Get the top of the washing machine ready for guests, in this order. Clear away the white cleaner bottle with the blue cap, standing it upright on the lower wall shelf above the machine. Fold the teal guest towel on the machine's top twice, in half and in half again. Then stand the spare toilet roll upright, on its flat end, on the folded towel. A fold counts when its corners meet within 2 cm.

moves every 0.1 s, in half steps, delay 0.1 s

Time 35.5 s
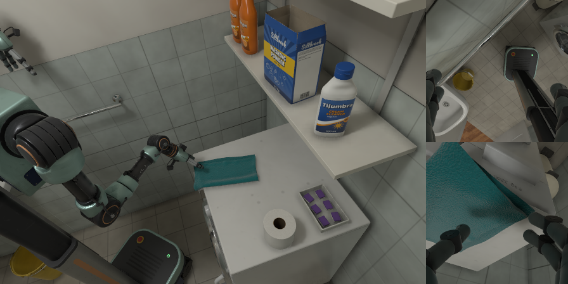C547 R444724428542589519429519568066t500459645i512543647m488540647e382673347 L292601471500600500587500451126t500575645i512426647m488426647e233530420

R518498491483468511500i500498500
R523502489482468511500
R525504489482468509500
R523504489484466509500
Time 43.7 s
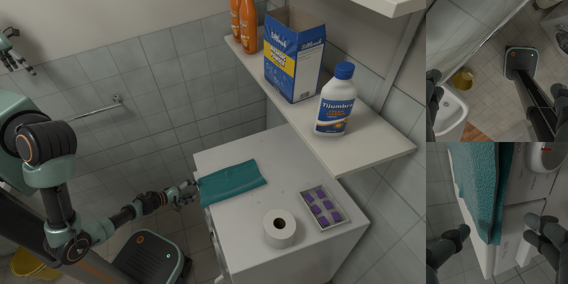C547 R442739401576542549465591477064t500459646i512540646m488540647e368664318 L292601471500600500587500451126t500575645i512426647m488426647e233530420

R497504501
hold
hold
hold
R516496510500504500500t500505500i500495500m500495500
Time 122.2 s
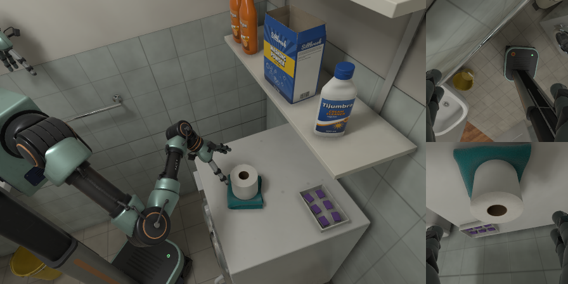C547 R483688394558582496506501600126t500424645i512574647m488574646e433650319 L293601471500600500587500451126t500575645i512426647m488426647e233530420

hold
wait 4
R499500497
hold
hold
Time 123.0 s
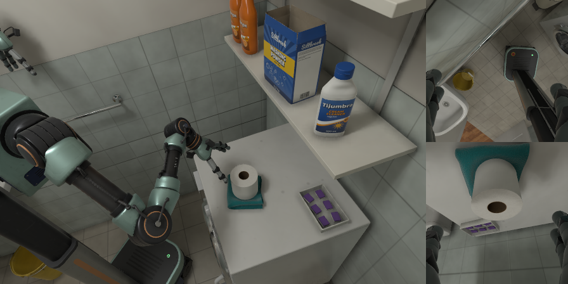C547 R483687394558582496506501600126t500424645i512574647m488574646e434650320 L293601471500600500587500451126t500575645i512426647m488426647e233530420

hold
hold
hold
hold
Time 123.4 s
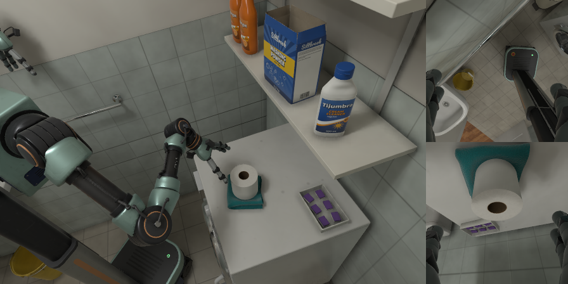C547 R483687394558582496506501600126t500424645i512574647m488574646e434650320 L293601471500600500587500451126t500575645i512426647m488426647e233530420

hold
hold
hold
hold
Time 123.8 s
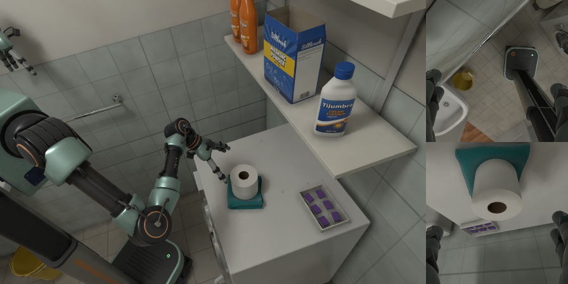C547 R483687394558582496506501600126t500424645i512574647m488574646e434650320 L293601471500600500587500451126t500575645i512426647m488426647e233530420

done
